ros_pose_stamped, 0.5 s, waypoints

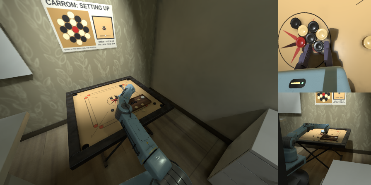R 859 38 518, 56 40 -72, 58 -81 0, 37. Base. Camera 23 152 1128, 77 -30 -56, -36 -93 0
pose: {position: {x: 0.8586, y: 0.0382, z: 0.5182}, orientation: {x: -0.883, y: -0.283, z: -0.356, w: 0.115}}
gripper: {position: 0.0368}
base: {forward: 0.0000, left: 0.0000, turn_left: 0.000}

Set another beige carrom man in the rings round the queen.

pose: {position: {x: 0.8085, y: -0.0100, z: 0.5492}, orientation: {x: -0.902, y: -0.241, z: -0.347, w: 0.094}}
base: {forward: 0.0000, left: 0.0001, turn_left: 0.000}
